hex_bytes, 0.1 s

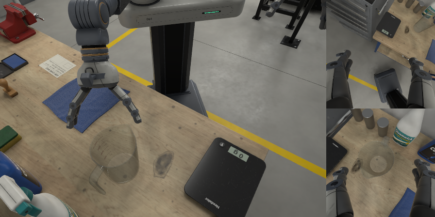R -157 418 297, 2 84 -55, -100 -1 -5, 126, tips 0 -82 141, 12 81 143, -12 81 143. L 353 286 530, -23 84 -49, -97 -15 19, 126, tips 0 75 145, 12 -74 147, -12 -74 147. Camera 615, -2 78 62, 100 3 0

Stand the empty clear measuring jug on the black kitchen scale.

804800822800800800000800800800800800800800800800800800800800800800000800800800800800800800800800
